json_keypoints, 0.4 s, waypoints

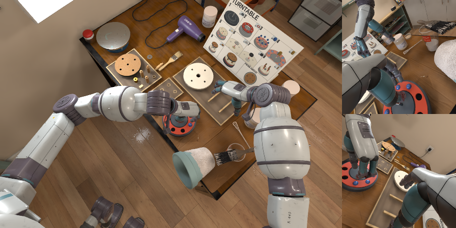R 899 -215 903, 1 0 -100, 38 92 0, 119, tips 21 -14 151, 30 130 153, 6 130 154. L 755 -97 851, 0 0 -100, -74 67 0, 27, tips 21 -34 153, 34 -81 154, 9 -82 154. Base. Camera 481 -184 1695, 29 18 -94, 51 -86 -1
{"right": {"points": [898.8, -215.1, 1023.4, 873.0, -279.5, 903.4, 925.9, -151.0, 903.5], "thumb": [21.1, -14.0, 151.3], "index": [29.9, 130.0, 153.3], "middle": [6.1, 130.4, 154.1]}, "left": {"points": [755.1, -96.8, 970.5, 737.9, -81.5, 850.5, 772.6, -112.7, 850.6], "thumb": [21.3, -34.3, 153.2], "index": [33.8, -80.9, 154.2], "middle": [9.1, -81.7, 154.4]}, "base": [0.0, 0.0, 0.000]}

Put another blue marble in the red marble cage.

{"right": {"points": [898.5, -215.0, 1023.8, 871.8, -279.5, 903.9, 926.1, -151.5, 903.6], "thumb": [21.9, -14.0, 151.5], "index": [29.9, 130.2, 153.8], "middle": [6.0, 130.2, 154.1]}, "left": {"points": [751.0, -30.3, 970.5, 731.8, -20.6, 850.6, 769.7, -39.8, 850.5], "thumb": [21.3, -36.5, 152.6], "index": [33.9, -81.0, 154.1], "middle": [9.0, -80.0, 153.9]}, "base": [0.1, 0.1, 0.000]}
